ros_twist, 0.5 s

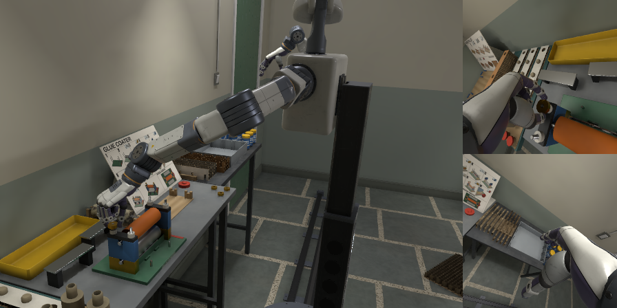R 340 -423 515, 0 0 -100, 100 0 0, 96, tips 15 -12 123, 21 106 124, 4 106 125, -13 107 122, -28 104 102. L 459 635 162, 0 0 -100, -64 -77 0, 9, tips 6 -29 124, 25 -62 125, 6 -45 69, -10 -42 61, -22 -41 55. Base. Camera -241 1412 701, 37 -88 -30, -91 -40 4

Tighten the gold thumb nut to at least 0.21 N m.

right_twist: {linear: {x: 0.000, y: 0.000, z: 0.000}, angular: {x: 0.00, y: 0.00, z: 0.00}}
right_gripper: {position: 0.096}
right_thumb: {thumb_x: 0.000, thumb_y: 0.000, thumb_z: 0.000}
right_index: {index_x: 0.000, index_y: 0.000, index_z: 0.000}
right_middle: {middle_x: 0.000, middle_y: 0.000, middle_z: 0.000}
right_ring: {ring_x: 0.000, ring_y: 0.000, ring_z: 0.000}
right_little: {little_x: 0.000, little_y: 0.000, little_z: 0.000}
left_twist: {linear: {x: 0.000, y: 0.000, z: 0.000}, angular: {x: 0.00, y: 0.00, z: 0.00}}
left_gripper: {position: 0.007}
left_thumb: {thumb_x: -0.021, thumb_y: 0.030, thumb_z: 0.007}
left_index: {index_x: 0.020, index_y: -0.026, index_z: 0.009}
left_middle: {middle_x: 0.000, middle_y: 0.000, middle_z: 0.000}
left_ring: {ring_x: 0.000, ring_y: 0.000, ring_z: 0.000}
left_little: {little_x: 0.000, little_y: 0.000, little_z: 0.000}
cmd_vel: {linear: {x: 0.000, y: 0.000}, angular: {z: 0.000}}
